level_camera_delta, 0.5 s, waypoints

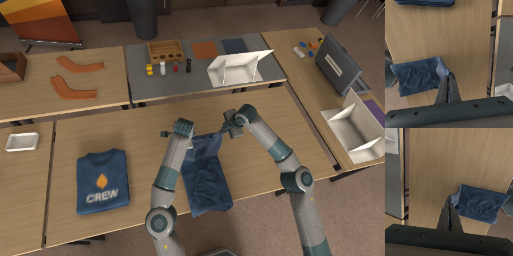R 219 929 514, -19 96 20, 27 24 -93, 4. L 29 926 456, 5 96 27, -27 -25 93, 4. Base. Camera 1253, 6 86 50, 100 -7 0

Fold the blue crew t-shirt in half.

R494500518499500500496 L494500518500499500502 B485500500
